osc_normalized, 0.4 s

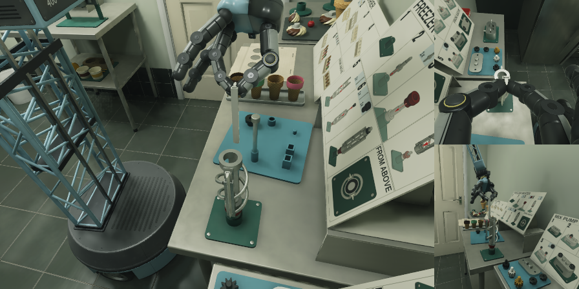R 616 -268 332, -16 -79 -59, -99 16 4, 0, tips 0 -12 175, 30 94 176, 0 8 177, -30 95 176. Camera 655 -671 588, -15 69 -71, 99 13 -8

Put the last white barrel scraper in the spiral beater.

[-0.014, -0.177, -0.023, 0.012, 0.013, 0.017, 0.99, 0.000, 0.000, 0.000, 0.000, 0.000, 0.000, 0.000, 0.000, 0.000, 0.000, 0.000, 0.000]
